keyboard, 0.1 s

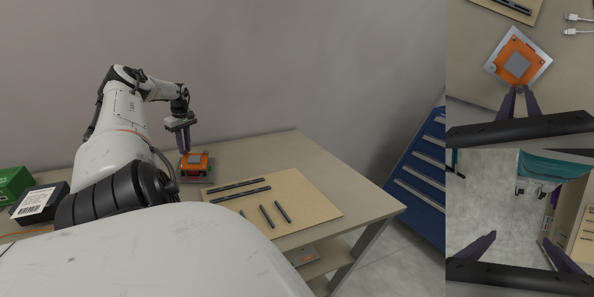R 319 188 -83, 0 100 0, -34 0 94, 128. L -169 462 701, 0 100 0, -69 0 -73, 23. Base. Head 70 33. Camera 1393, 0 54 84, 100 0 0

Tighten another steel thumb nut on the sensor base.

L> e11 x23
